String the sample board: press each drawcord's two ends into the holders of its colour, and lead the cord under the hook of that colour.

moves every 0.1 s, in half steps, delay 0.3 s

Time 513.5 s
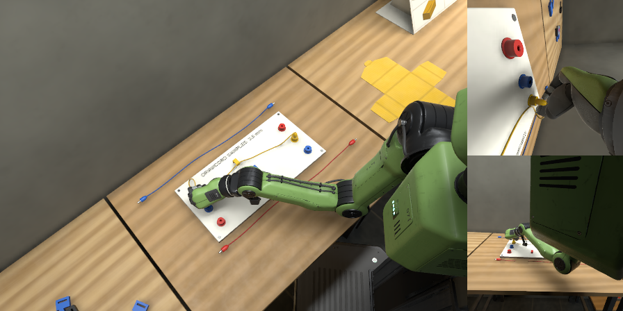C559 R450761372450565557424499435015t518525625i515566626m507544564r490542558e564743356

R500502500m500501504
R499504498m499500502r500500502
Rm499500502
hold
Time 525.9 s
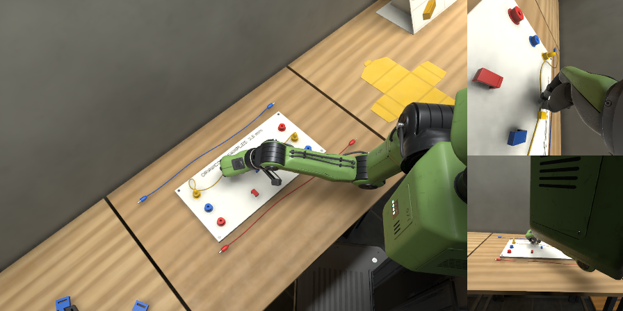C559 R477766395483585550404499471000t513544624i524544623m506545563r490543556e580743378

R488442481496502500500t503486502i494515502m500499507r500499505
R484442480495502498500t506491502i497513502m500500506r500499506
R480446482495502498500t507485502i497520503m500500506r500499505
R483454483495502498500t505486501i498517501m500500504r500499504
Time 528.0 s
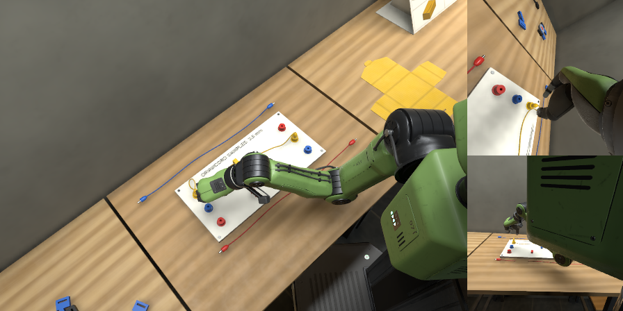C559 R463743363477588541411497455016t515525624i516568625m506544574r490540566e557742366

R500500498
hold
hold
R488494502494506503500
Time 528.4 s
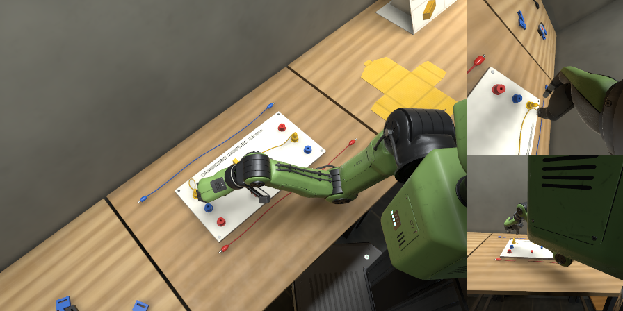C559 R464743364477588541410497456016t515525624i516568625m506544574r490540566e557742366

R474490505487514507500
R467488507483518509500
R465490509483518509500
R463488509482520510500
R461490508480520510500
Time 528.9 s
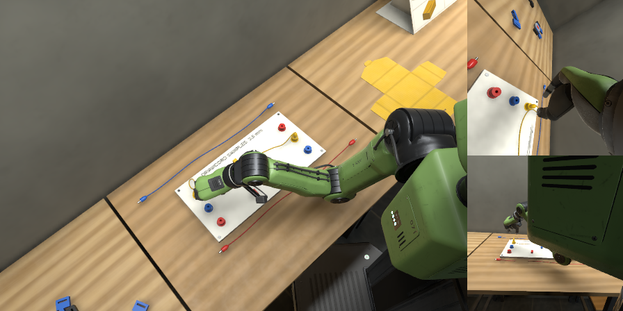C559 R461742364477590538408493461016t515525624i516568625m506544574r490540566e555741367

R459490508478520511500
R457494510477522509500
R455494511475522509500
R455496511475522509500
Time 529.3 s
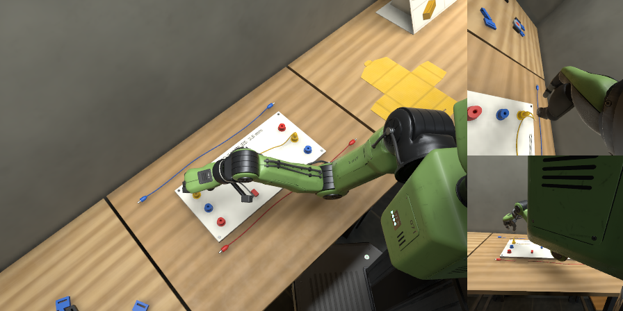C559 R453739366475593528405482476016t515525624i516568625m506544574r490540566e550739369

R453498511475522509500
R451502512473522509500
R451504512473522507500
R452506514471522508500
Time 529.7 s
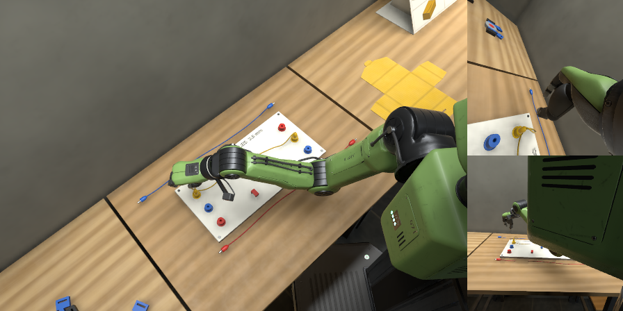C559 R442738369473595513404472499016t515525624i516568625m506544574r490540566e543736371

R454510513471524508500
R454514513471522506500
R456516513473522505500
R458520512473522505500
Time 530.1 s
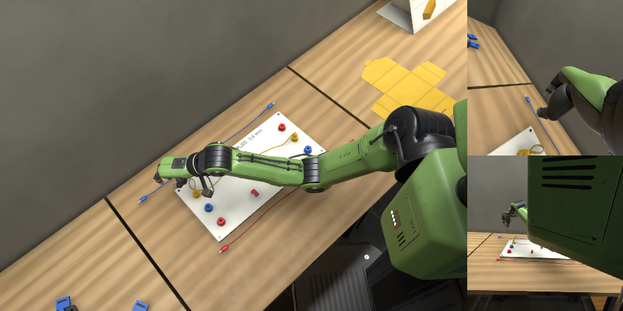C559 R432739371469595500407469519016t515525624i516568625m506544574r490540566e538733371

R460524512472522503500
R463526511472522503500
R467528510472520503500
R469530510474520501500
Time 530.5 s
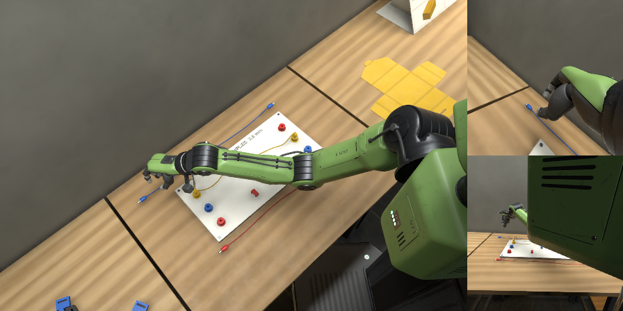C559 R423743374464592485413473541016t515525624i516568625m506544574r490540566e533730372

R473532509476520501500
R477536507476518501500
R479536506478518500500
R483534505479516498500
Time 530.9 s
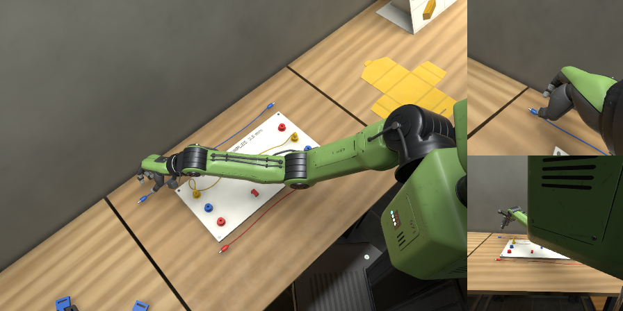C559 R414751376459586471423484561016t515525624i516568625m506544574r490540566e526725371

R487534505481516498500
R490532502484514499500
R494518501490508500500
hold
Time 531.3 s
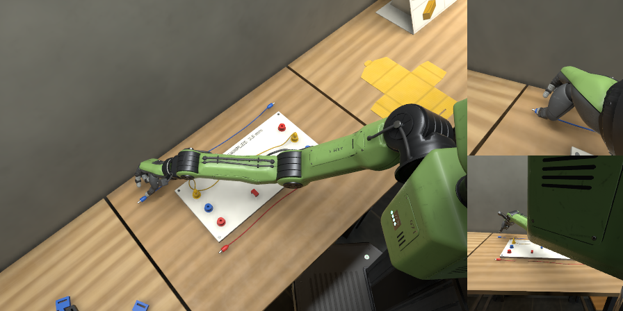C559 R410758377455581463430494571016t515525624i516568625m506544574r490540566e523723370

hold
hold
R500506502t500504500i500498500
R498512500i500497500
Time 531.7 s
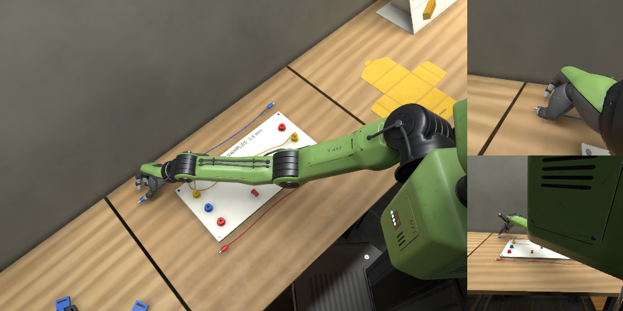C559 R409762377453578459435501576016t515525624i516568625m506544574r490540566e521721369

R498514498
R497516496t500503499i500497499
R497518496500498500500t499500500i499499500
R495518497t500502500i500498500
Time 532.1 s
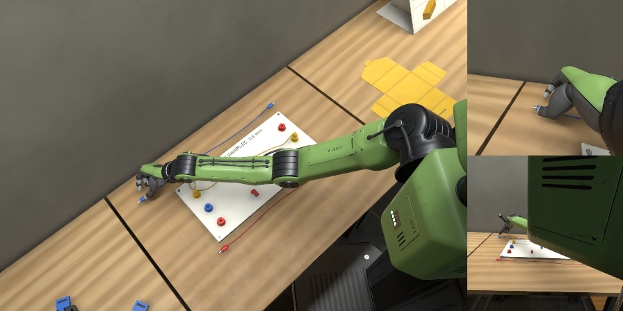C559 R408764377453578459435501576011t515529624i516566625m506544574r490540566e520720369

R495516497t500506499i500495499m500500498r500500498
R497512496t500499500i500500501m500500501r500500501
R500506498m500500501r500500501
Rt500496501m500500501
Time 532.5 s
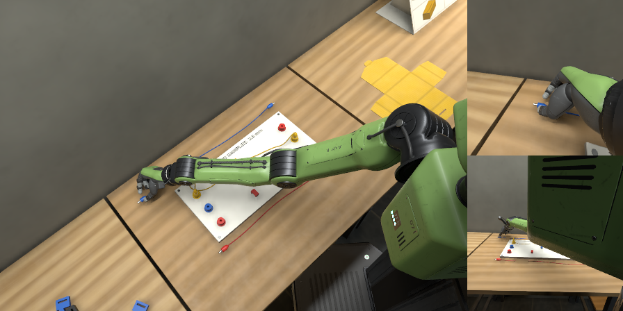C559 R408768376454578459434501575009t515530624i515564625m506544574r490540566e519719369

hold
hold
R500502500t500501500i500497499
R500504500t500505499i500493498m500500499r500500499
R500504500t500503500i500498500m499500500r500499500
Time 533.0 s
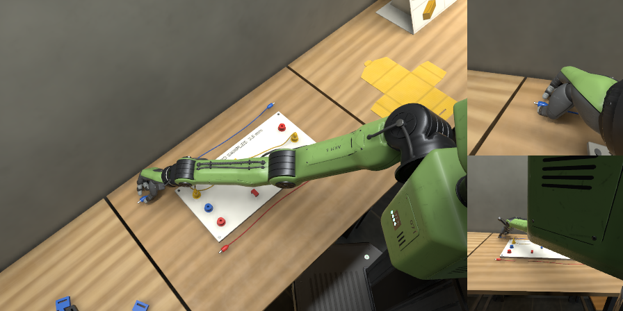C559 R407769376454578459434501575010t515529624i515565626m506544574r490540566e518718368

R500506498t500504499i500497499m500500499r500500499
R500506498t500507498i501494498m500500498r500500498
R500504498500498500500t500499500i500501500m500500501r500501500
R500504498m500500501r500500501
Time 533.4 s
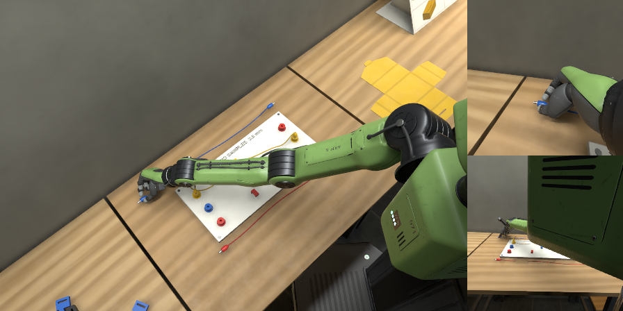C559 R407770376454578458434501575005t515533624i516561625m506543574r490540566e518718368

R500506500t500502500i500499500r500500501
R500504500500500500500t501508498i501492498m500500497r500500497
Rt500509497i501491497
Rt500507498i501493498m500500497r500500497
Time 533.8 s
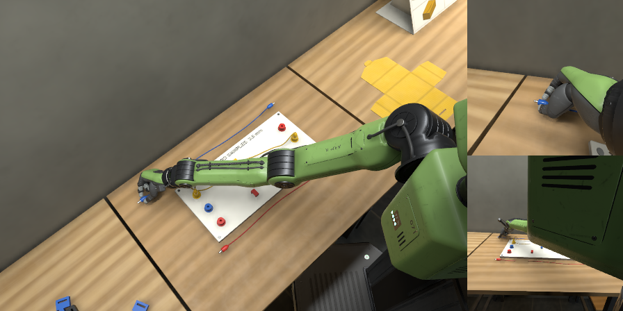C559 R407771376454578458434501575005t516533624i516561625m506544574r490540566e517717368

Rt499504499i500496499m500500497r500500497
Rt499503500i500497500m500500497
Rt499502500i500498500m500500497r500500497
R500506502t499501500i500499500m500500497r500501498
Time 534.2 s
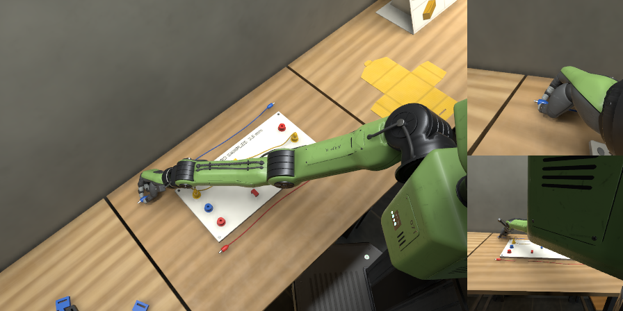C559 R407771376454578458434501575002t516535623i516559625m506544570r490541562e517717368

Rt499500500m500500499r500501500
Ri500500499m500500501r500500502
Rt499500500m500500503r500500503
Rt499499500i500501500m500500503
Rt499501500i500499500m500500503r500500502
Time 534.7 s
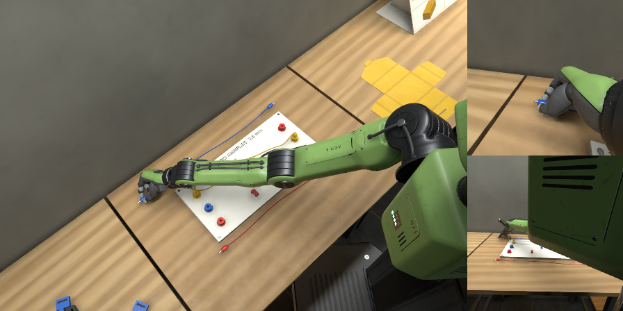C559 R407771376454578458434500575003t516534624i516559625m506544567r490541559e517717368

R500504500t499505499i501494499m500500501
Rt499510497i501489497m500500498r500500498
Rt500512496i502488496m500500497
Rt499513496i502488496m500500497r500500497
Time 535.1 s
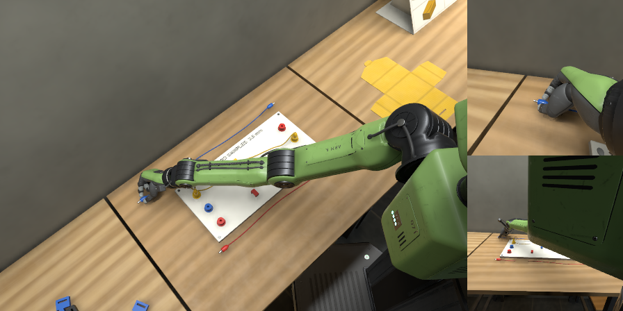C559 R407771376454578458434500575003t516534624i516560625m506544571r490541562e517717368

Ri502488496m500500497r500500497
Rm500500497
Rm500500497r500501497
hold
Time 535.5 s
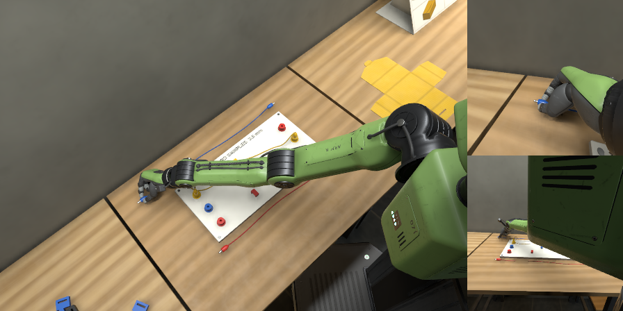C559 R407771376454578458434500575001t516535624i516558625m507544568r490541560e517717368

Rm500501497
Rr499501499
R500502500
R505486503502500498500
R507468505
R510456508504500499500
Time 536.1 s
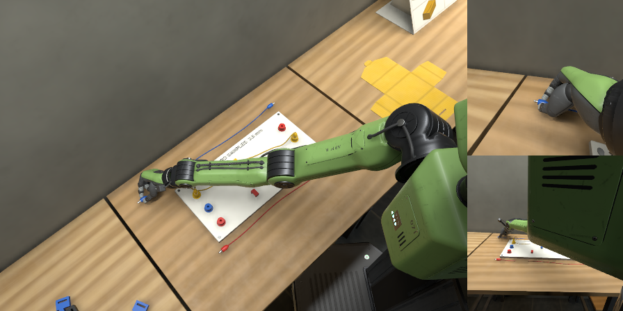C559 R407771376454578458434500575002t516535624i516558625m507545563r490542556e517717368

R516452509506498501500
R520454510511494504500
R521456512516492507500t502512496
R523460512518490509500
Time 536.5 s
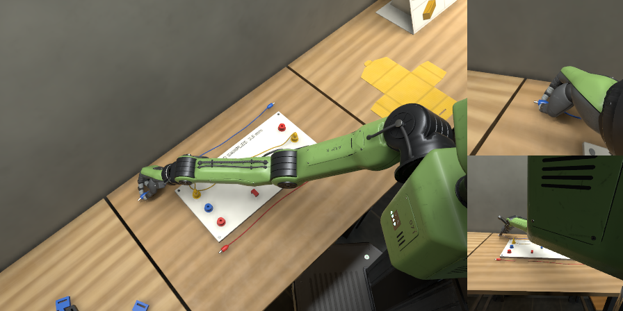C559 R409764377455580460434499575001t514535624i516558625m507545563r489543556e522722370

R523466512520488510500
R519472513521486512500
R516474511521486512500
R518476509523486512500
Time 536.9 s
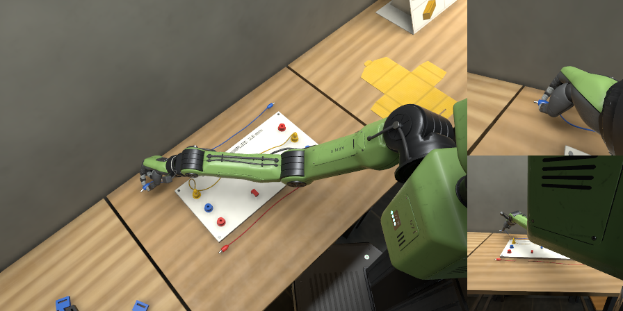C559 R413755380453581466430489570001t515535624i516558625m507545563r489543556e527726372

R520476508523486512500
R522476508525486511500
R524476506525486511500
R525476503527486511500
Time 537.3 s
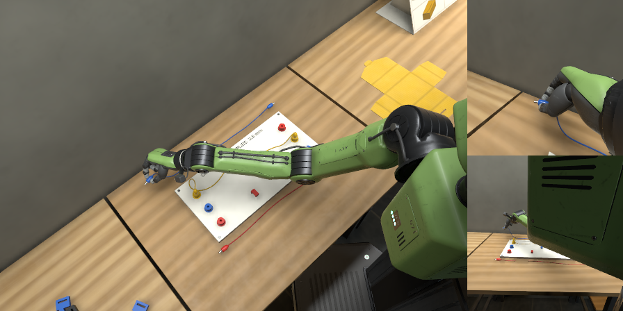C559 R418749383448582476425469558001t515535624i516558625m507545563r489543556e536730377

R527474503527486511500
R529472502528486509500t503512496
R531472502530486508500
R533474500530488506500
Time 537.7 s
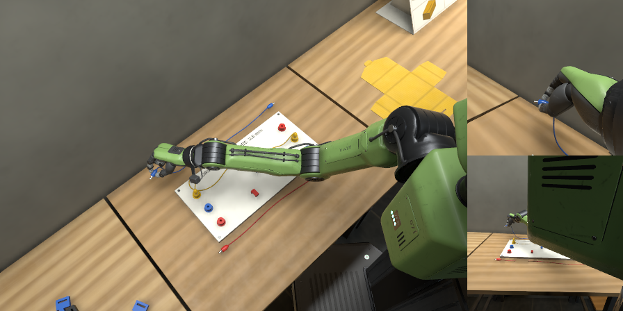C559 R423743384443581487422453542001t515535624i516558625m507545563r489543556e543733381

R533474500529488504500
R535474499531488504500
R535474499531488504500
R536476499531490502500
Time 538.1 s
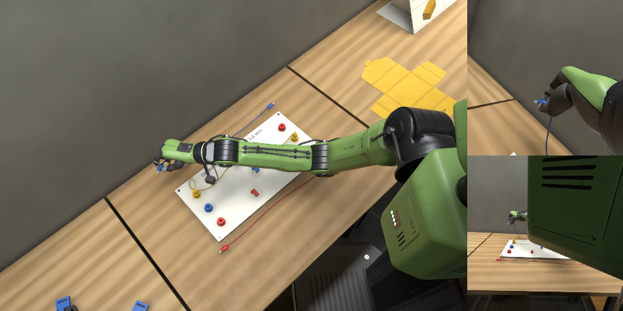C559 R429737385440580497422442525001t516535624i516558625m507545563r489543556e548735384

R536476499533490500500
R538478499532490498500
R538482499534492495500
R538486497533492493500
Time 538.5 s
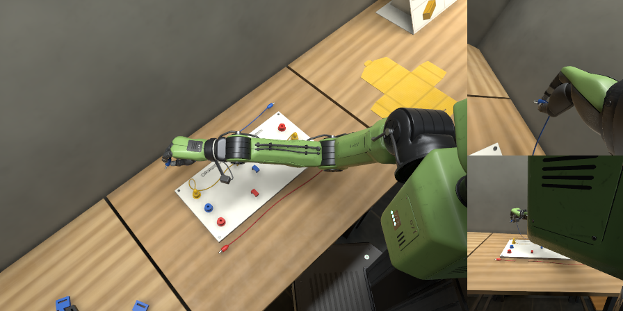C559 R438730385438577513422437501001t516535624i516558625m507545563r489543556e556735389

R537490493531492494500
R537496489531490492500
R534500485531490492500
R531506482529490492500
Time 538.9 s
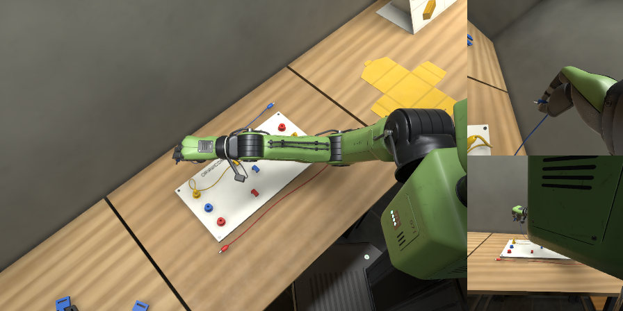C559 R446726384439574528421442480001t516535624i516558625m507545563r489543556e562735393

R529510480529488492500
R526514475529488492500
R525518471527488491500
R522520469525488491500
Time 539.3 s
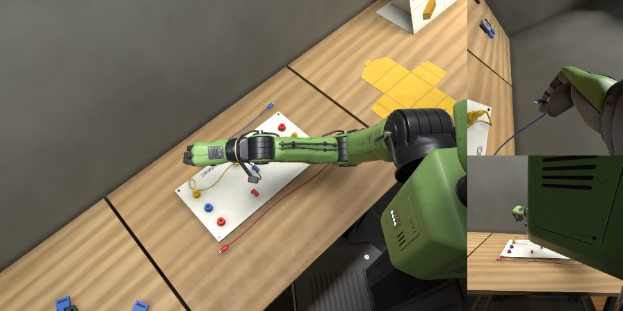C559 R452726382440570538420452464001t516535624i516558625m507545563r489543556e565737392

R522522467525486493500
R517524464525486493500
R515526462523486491500
R513530463523486491500
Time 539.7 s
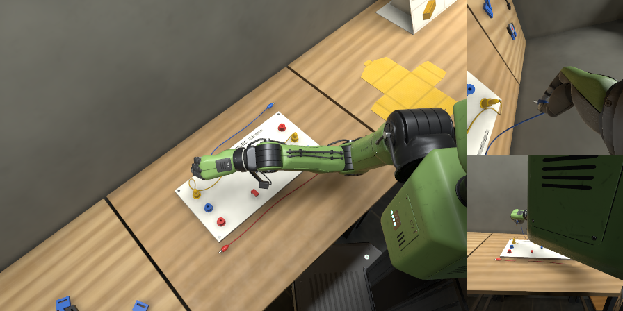C559 R458730376440565547422466447001t516535624i516558625m507545563r489543556e569740385

R511534465520486490500
R508540468518488488500
R504544471516488487500
R501546475512492487500
